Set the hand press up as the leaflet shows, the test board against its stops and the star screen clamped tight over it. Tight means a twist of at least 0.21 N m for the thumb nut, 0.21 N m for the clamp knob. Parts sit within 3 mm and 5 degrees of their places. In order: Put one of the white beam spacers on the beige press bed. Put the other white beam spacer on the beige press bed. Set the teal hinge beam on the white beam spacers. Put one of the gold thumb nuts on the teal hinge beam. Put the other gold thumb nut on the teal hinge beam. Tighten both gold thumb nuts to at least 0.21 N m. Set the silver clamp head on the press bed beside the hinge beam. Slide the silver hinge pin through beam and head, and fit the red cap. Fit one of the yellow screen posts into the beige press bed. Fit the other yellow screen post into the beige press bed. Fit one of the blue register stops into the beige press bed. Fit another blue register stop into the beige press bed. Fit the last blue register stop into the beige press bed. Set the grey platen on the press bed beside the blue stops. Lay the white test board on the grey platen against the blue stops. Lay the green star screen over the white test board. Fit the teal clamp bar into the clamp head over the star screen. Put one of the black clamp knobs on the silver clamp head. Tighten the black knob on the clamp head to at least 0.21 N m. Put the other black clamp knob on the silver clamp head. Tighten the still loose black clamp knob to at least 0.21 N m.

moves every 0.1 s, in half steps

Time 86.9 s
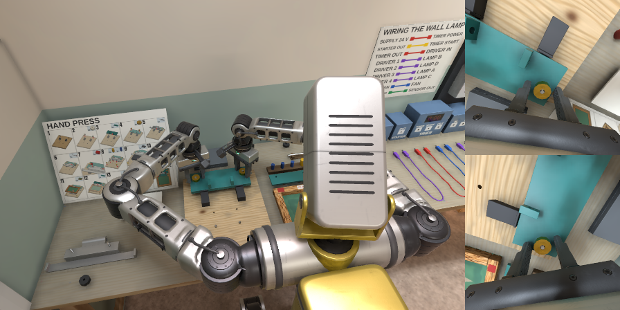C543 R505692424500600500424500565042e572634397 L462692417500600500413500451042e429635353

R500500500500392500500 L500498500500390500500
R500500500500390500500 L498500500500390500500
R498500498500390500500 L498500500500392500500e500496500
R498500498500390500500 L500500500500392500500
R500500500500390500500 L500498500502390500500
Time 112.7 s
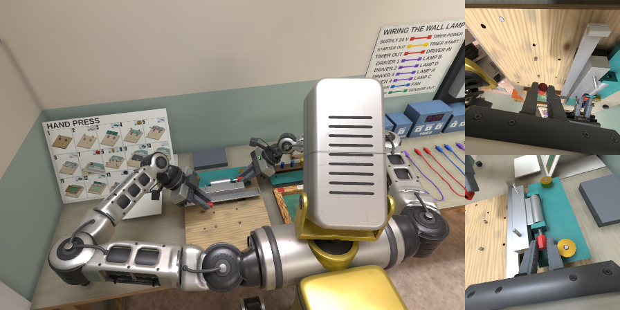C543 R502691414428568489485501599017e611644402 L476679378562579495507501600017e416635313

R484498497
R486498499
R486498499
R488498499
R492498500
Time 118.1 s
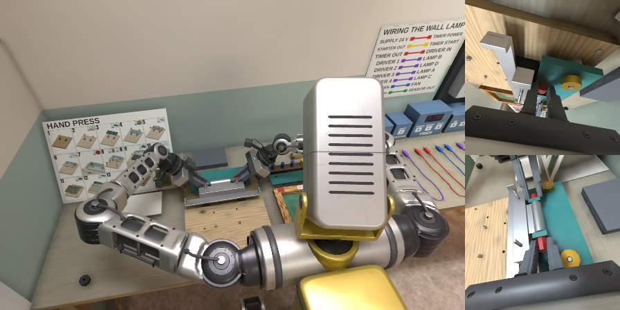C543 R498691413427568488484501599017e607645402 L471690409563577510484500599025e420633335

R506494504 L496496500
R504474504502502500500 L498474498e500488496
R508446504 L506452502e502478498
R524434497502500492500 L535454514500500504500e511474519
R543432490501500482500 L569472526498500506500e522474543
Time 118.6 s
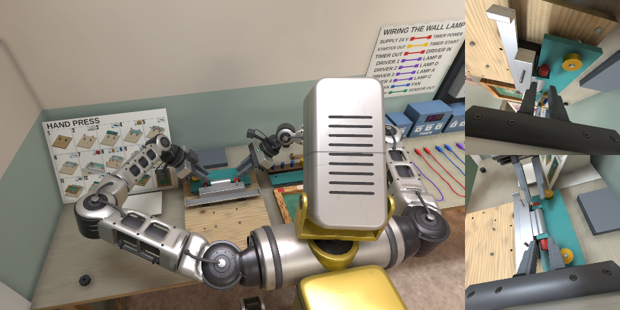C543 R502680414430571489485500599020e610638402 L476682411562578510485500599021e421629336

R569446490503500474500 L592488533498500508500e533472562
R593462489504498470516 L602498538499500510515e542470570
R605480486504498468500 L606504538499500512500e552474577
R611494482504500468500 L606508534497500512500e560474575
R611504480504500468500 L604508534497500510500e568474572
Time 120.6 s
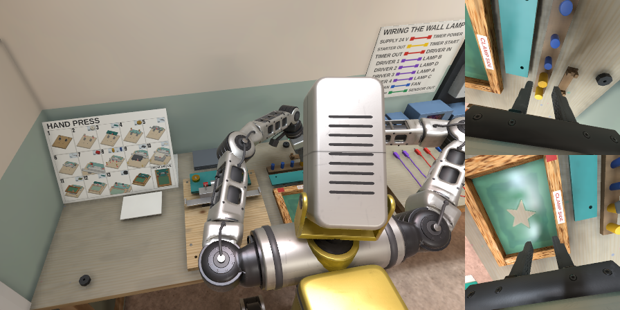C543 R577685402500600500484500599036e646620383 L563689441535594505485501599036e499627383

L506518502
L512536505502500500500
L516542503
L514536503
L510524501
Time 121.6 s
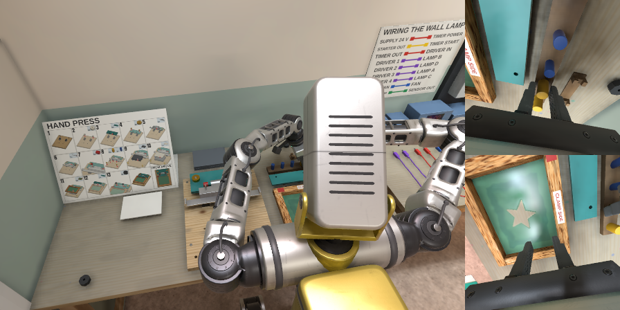C543 R577685402500600500484500599036e646620383 L566699442535594506485500599019e503634384

hold
hold
L500496500
L500474498
L496450496
L483434485500504500500
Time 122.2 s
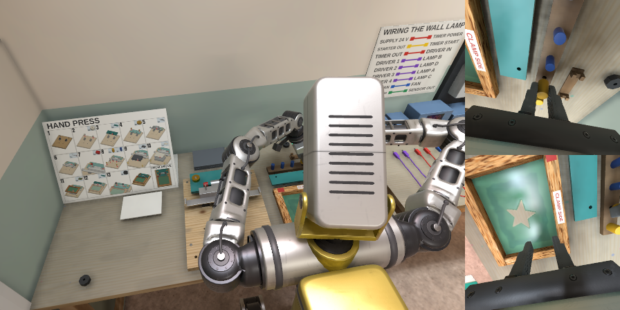C543 R577685402500600500484500599036e646620383 L566693441534594506485500599019e502630384

L465430474500508500500
L444440459498512500500e424436490
L429458444498516500500
L419476435498518500500
L414488433498520500500
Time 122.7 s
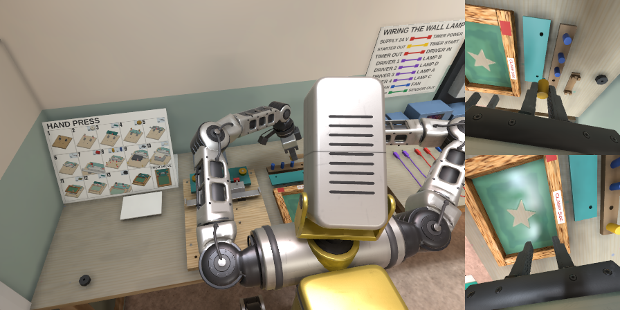C543 R577685402500600500484500599036e646620383 L551680429535594502496499600019e480616380

L412498433498520502500e402476465
L412502433500518502500e410480461
L414506433498518500500e410490457
L414508431498518500500e412498453
L414508431498518500500e417502447
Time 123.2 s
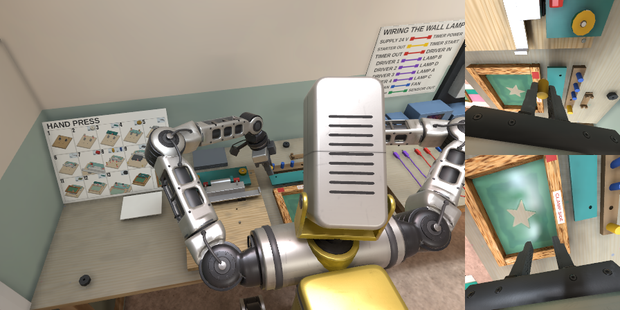C543 R577685402500600500484500599036e646620383 L527680411535594496513499599019e454612369

L414506431498520502500
L414508429498520502500
L414510429500518500500
L418510427500518500500e430516424
L420510423498518502500e438516420
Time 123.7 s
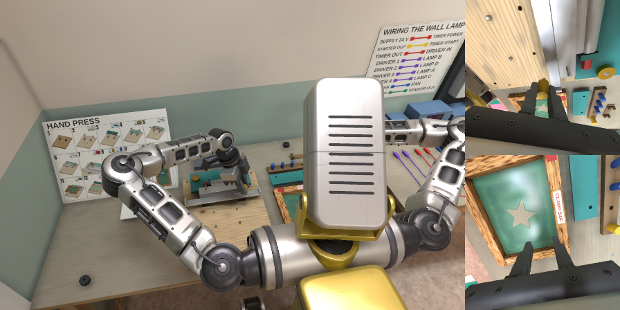C543 R577685402500600500484500599036e646620383 L504682392534594491530499595019e433615350

L422508422498518502500e443526417
L422508420498518500500e447536411
L426508418498518500500e451542403
L431510414498520502500e459550402
L435510410498520502500e468560396
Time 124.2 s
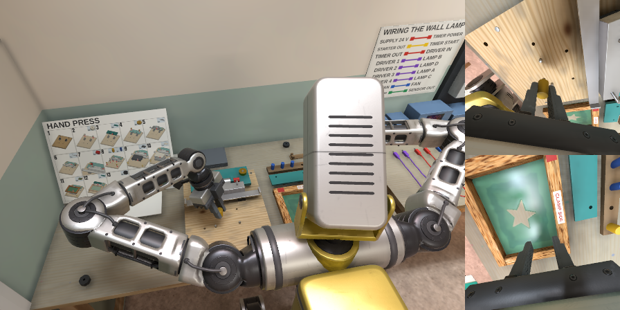C543 R577685402500600500484500599036e646620383 L484684370531594485545499589019e419626325

L437512408498518502500e478570393
L441516411498518502500
L445518417498516500500
L458520436498512500500
L470522456
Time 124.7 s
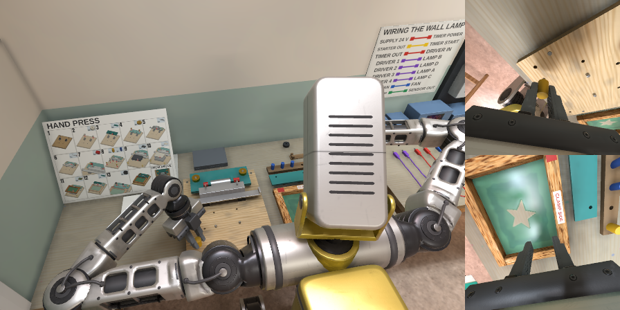C543 R577685402500600500484500599036e646620383 L470688348529594481558499582019e417646297

L483514479
L494504494
hold
L500502500
hold
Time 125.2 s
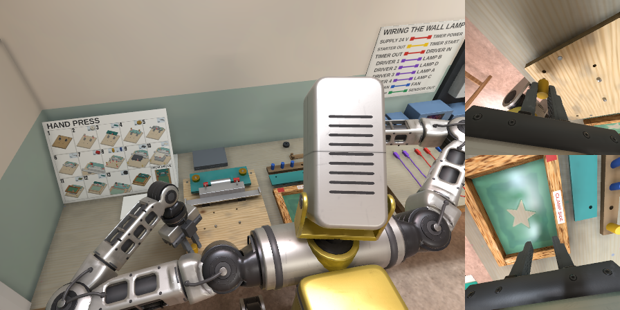C543 R577685402500600500484500599036e646620383 L468690345528594480558500581019e418648293

L498508500498500498500
L498514500496500494500
L496518500494500494500
L496516500494500494500
L498514500
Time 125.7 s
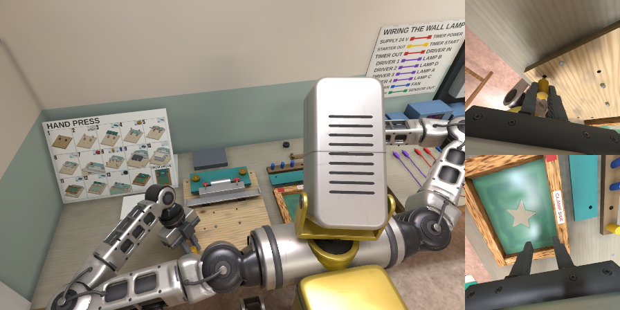C543 R577685402500600500484500599036e646620383 L467693345533591476558500581019e418648293

L500512500e498492496
L500512500
L500512500
hold
L498506500
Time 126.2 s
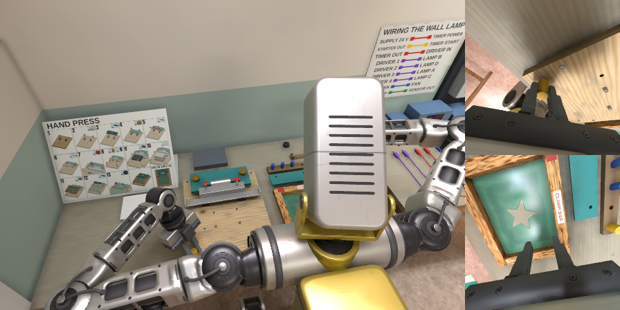C543 R577685402500600500484500599036e646620383 L467696345533591476558500581019e418647293

hold
hold
L498504500
L498510500
L498514500
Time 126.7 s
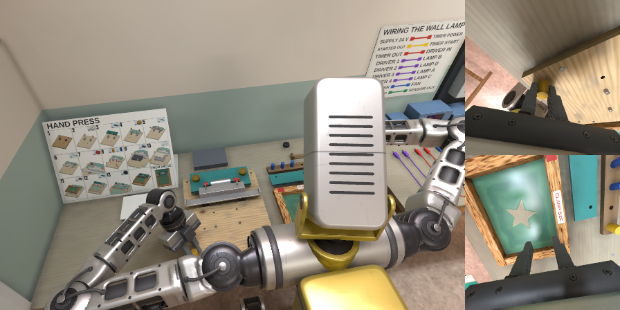C543 R577685402500600500484500599036e646620383 L467697345533591476558500581019e418647293

L498514500
hold
hold
L496506500
L496504500
L496502500
L496500500
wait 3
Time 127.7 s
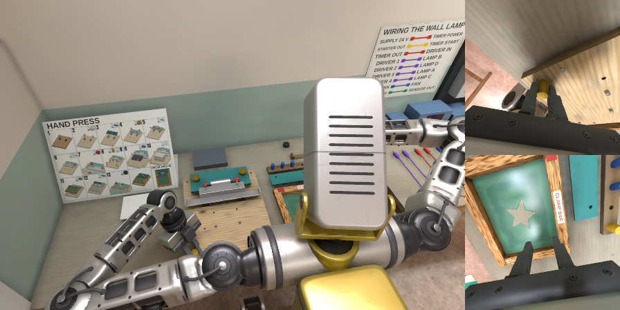C543 R577685402500600500484500599036e646620383 L467698345533591476558500581019e418647293

L496502500500500500515
hold
hold
hold
R500500504 L500494500
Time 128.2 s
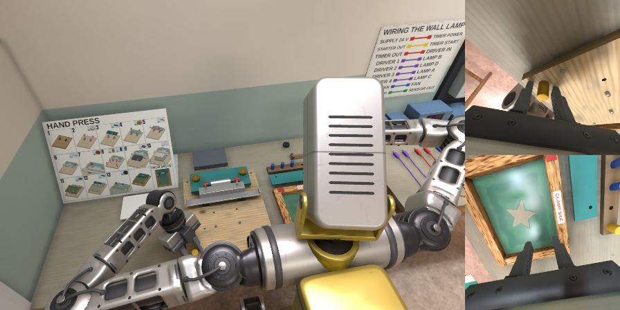C543 R577685402500600500484500599036e646620383 L467698345533591476558500581034e418647292

R501502526 L500466502
R503502554 L506438506
R504502578 L523438527
R503504594e471502522 L541456552
R501504598e464502526 L554472569
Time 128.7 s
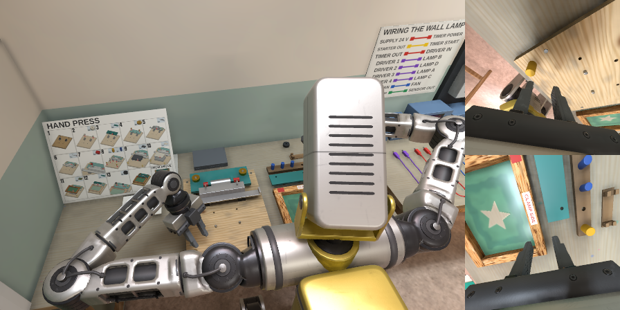C543 R578685421500600499484501599036e642621387 L473685353533591476559500581034e416641302

R501504598e460504528 L560482575
R499508594 L564488578
R501514588 L564492580e526442612
R500518566 L564492580
R502520540 L566492582
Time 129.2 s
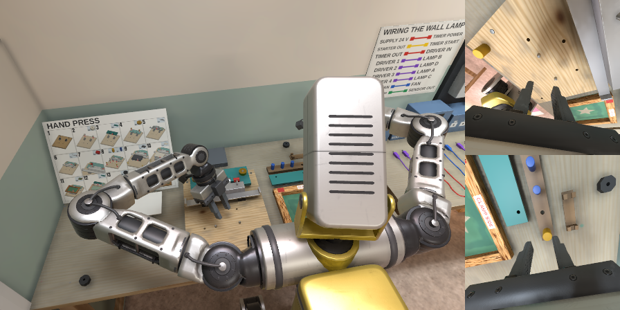C543 R578689442500600499484501599036e631624394 L490682374533591476559500581034e421625333

R501514518 L564492580
L558492575
L545492559e543482560
L532494540
L517498521
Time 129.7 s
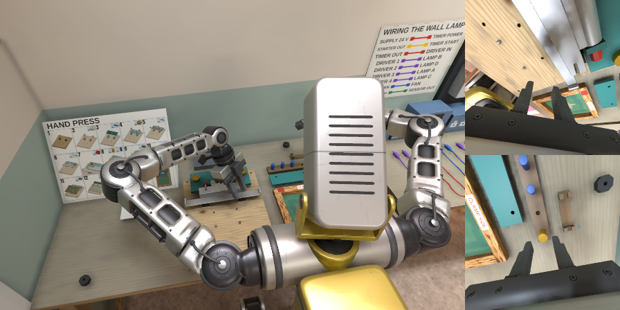C543 R578690443500600500484500599036e630625395 L502680390533591476559500581034e433620353

hold
hold
hold
R498516500500500498500
R496530502
R496536502
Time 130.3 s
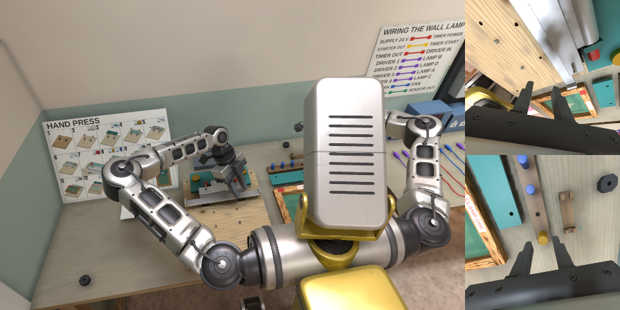C543 R577693444501600500484500599036e629627395 L502680390533591476558500581034e433620353

R498532500
R500522500
R500512500
hold
hold
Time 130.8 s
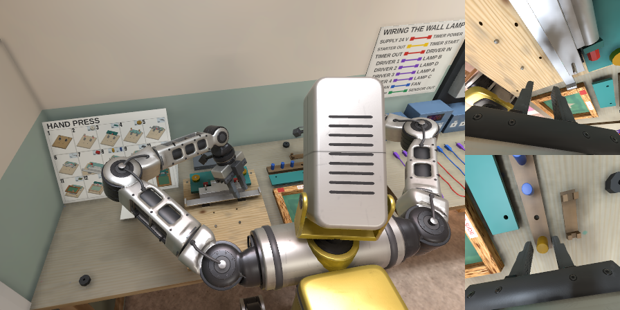C543 R577698444501600500484500599036e629629396 L502680390533591476558500581034e433620353

R500500500500500500474
hold
hold
hold
R500496500
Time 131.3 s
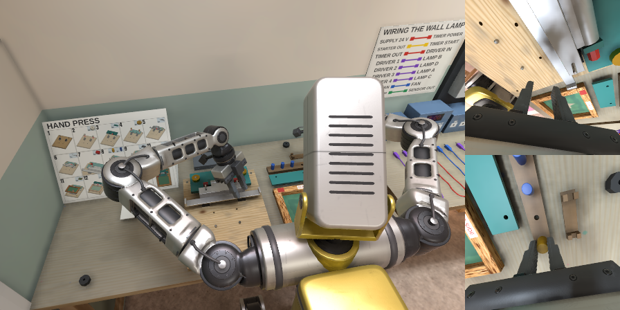C543 R577698444501600500484500599019e629629396 L502680390533591476558500581034e433620353

R500474500
R494454496
R480454471
R465466444
R456478425
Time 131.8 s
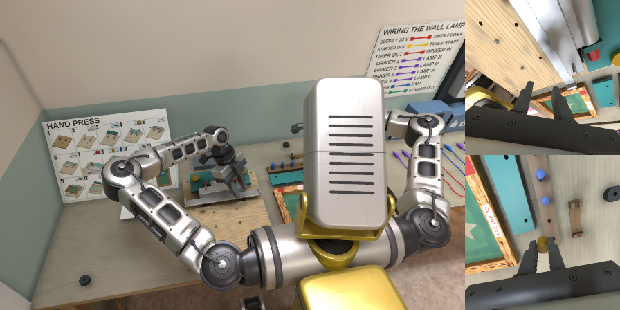C543 R572689435501600500484500599019e630624395 L502680390533591476558500581034e433620353

R449488417e494476496
R445494413
R445496409
R445496409
R443494413
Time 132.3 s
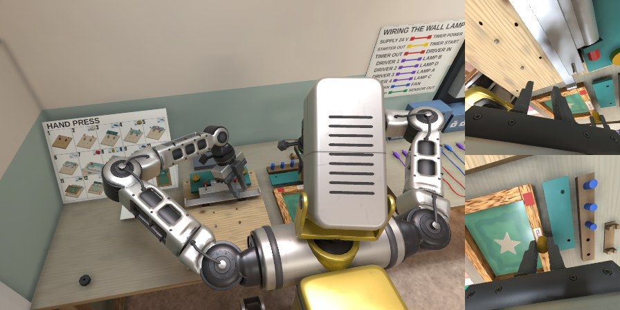C543 R557687411501600500484500599019e626619395 L502680390533591476558500581034e433620353

R443494413
R441496413e449480509
R441496411e442476507
R443496409e436476504
R445498411
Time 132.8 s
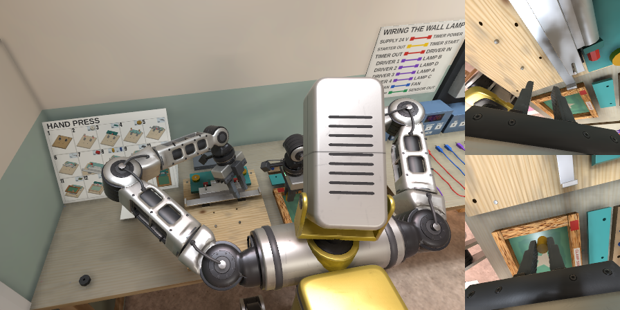C543 R541686387501600500484500599019e611613397 L502680390533591476559500581034e433620353

R447498413
R447500411
R449502409
R449504411
R451508417
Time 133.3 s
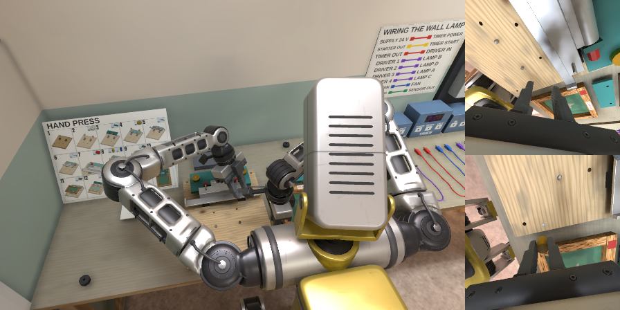C543 R527686362501600500484500599019e589609395 L502680390533591476559500581034e433620353

R462512436
R474514457
R487508479
hold
hold
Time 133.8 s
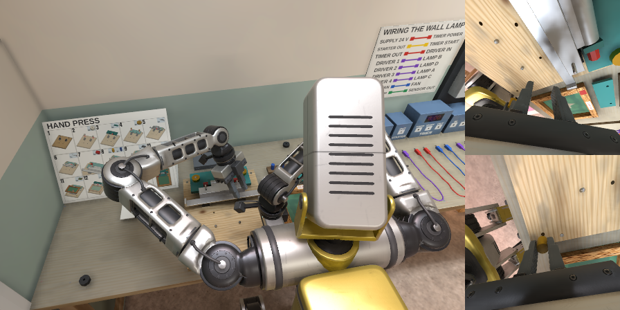C543 R522688354501600500484500599019e578610392 L502680390533591476558500581034e433620353

hold
R502510500
R502520500500500502500
R502522502
R502520502500500502500e498502500
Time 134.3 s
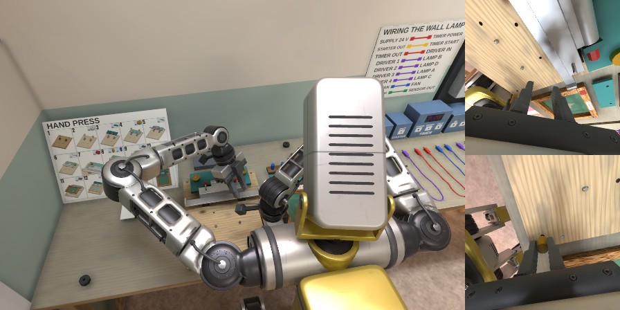C543 R523692355500600500484500599019e578611393 L502680390533591476558500581034e433620353

R502516502
R500514500
R500514500
R500512500
hold
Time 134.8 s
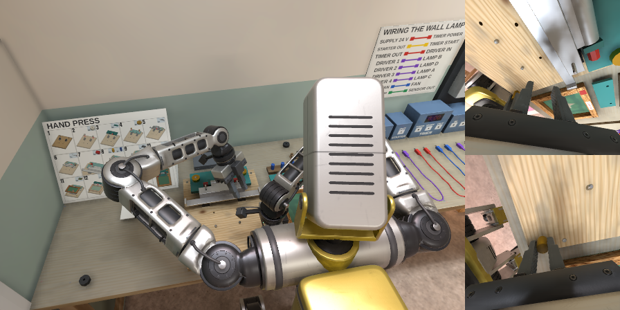C543 R523696355499600500484500599019e577612393 L502680390533591476558500581034e433620353

hold
hold
R500504500
R500508500
R500510500
R500510500
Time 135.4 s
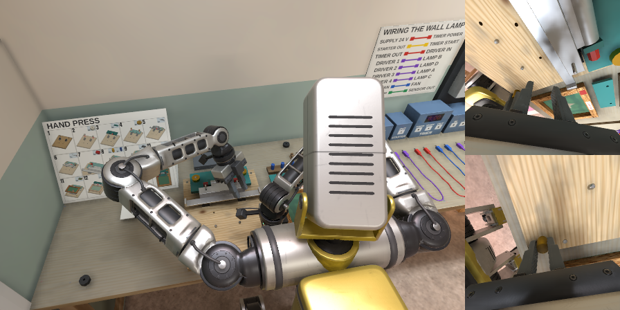C543 R523697355499600500484500599019e576613393 L502680390533591476558500581034e433620353

R500510500
hold
hold
R502504500
R502502500
R502498502
R500496502
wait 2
R500498502
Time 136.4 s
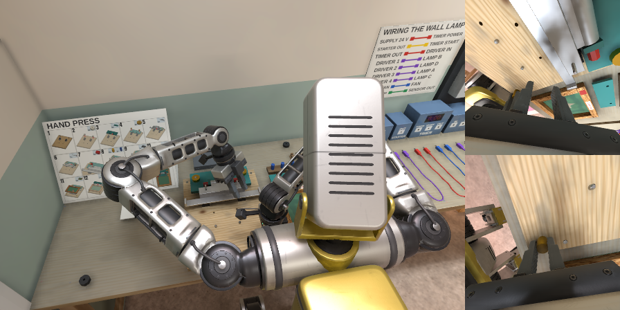C543 R523697355499600500484500599019e576613393 L502680390533591476558500581034e433620353

R500502502500500502515
hold
R500502502500500500500
R500500500 L500500500
R500494498 L502500504
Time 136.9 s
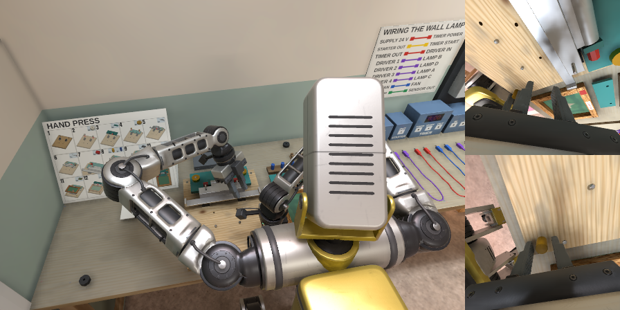C543 R523697355499600500484500599034e576613393 L502680390533591476558500581034e433620353

R500464498 L519502525502500504500
R506436502 L535506548505500510500
R527442518 L550510569509500515500e567482562
R548462533 L556512579513500517500e581480565
R566480546 L557514583515500519500e589486563
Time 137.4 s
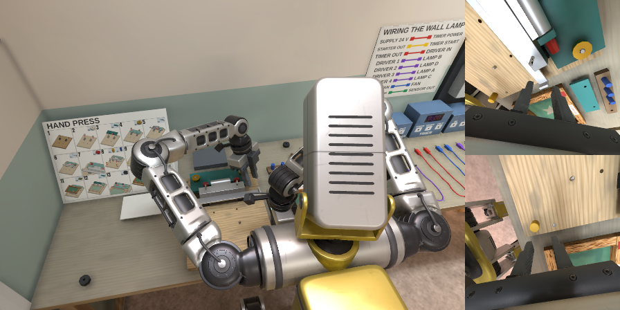C543 R530685360499600500484500599034e587608394 L514682406522596483559501581034e447617366

R575492554 L557514583515500519500e593494557
R579500558500500498500 L557512583515500519500e597498549
R579502558 L555512585515500519500e604504544
R579502558 L555514583515500517500e606512538
R579502558 L554520577513500517500e604524532
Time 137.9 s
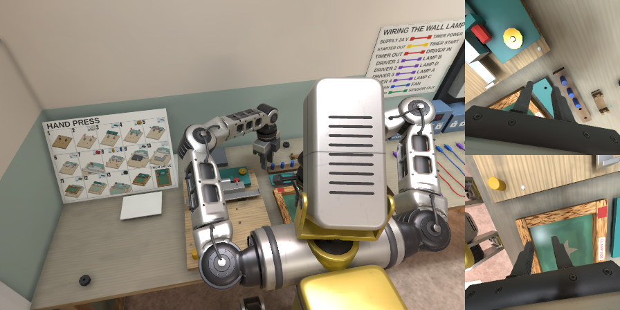C543 R551685376499600500484500599034e616611395 L529686429505600496559500581034e474617379

R575498556500500498500 L539524558509500513500e583526523
R569496552 L524524539508500508500
R552498539 L509514521
R535500526
R517500513
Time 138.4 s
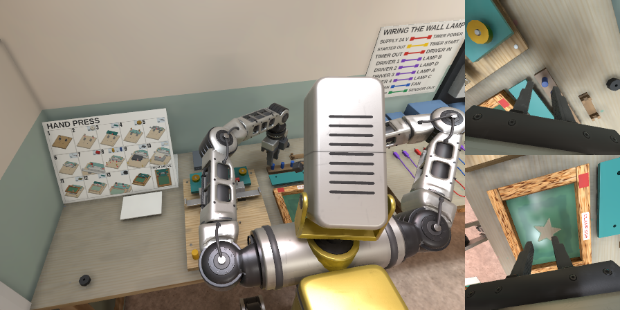C543 R566684386500600500484500599034e636616389 L534690436500600499559501581034e487622383

L500500500
hold
hold
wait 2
L502516504
L506532508
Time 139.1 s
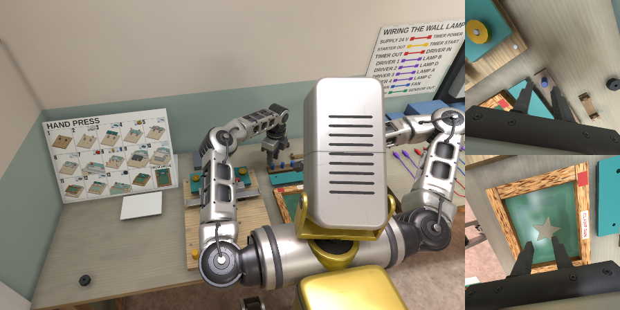C543 R566684386500600500484500599034e636616389 L534691436500600500559500581034e488623383

L506540506
L504538502
L500524502
L500512502
hold
